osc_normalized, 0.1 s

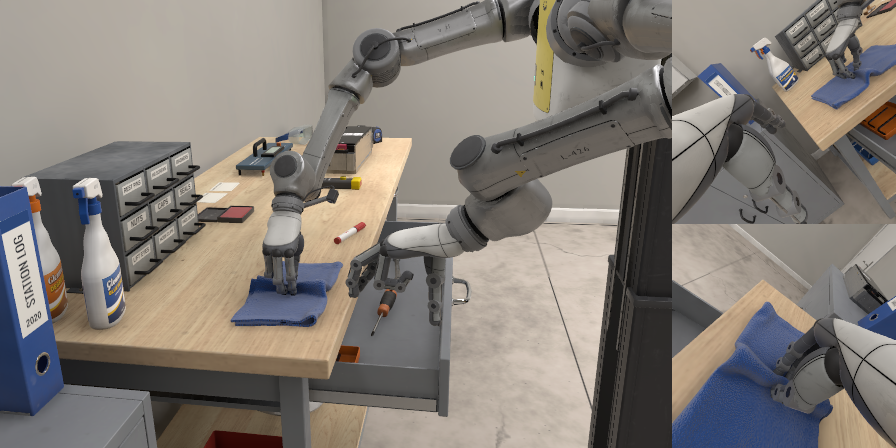R 597 169 173, 0 0 -100, 3 100 0, 5, tips 16 37 134, 25 58 135, 6 59 134, -11 44 68. L 360 440 285, 25 -4 -97, -96 13 -26, 104, tips 9 11 133, 26 -112 135, 7 -113 135, -11 -44 71. Camera 281 1288 688, 18 -93 -32, -98 -18 -3

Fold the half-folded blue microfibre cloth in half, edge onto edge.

[0.002, 0.005, 0.001, 0.000, 0.000, 0.000, 1.00, -0.003, -0.016, 0.007, 0.000, 0.000, 0.000, 0.002, 0.008, 0.002, 0.000, 0.000, 0.000, 0.000, 0.000, 0.000, 0.000, 0.000, 0.000, -1.00, 0.000, 0.000, 0.000, 0.000, 0.000, 0.000, 0.000, 0.000, 0.000, 0.000, 0.000, 0.000]
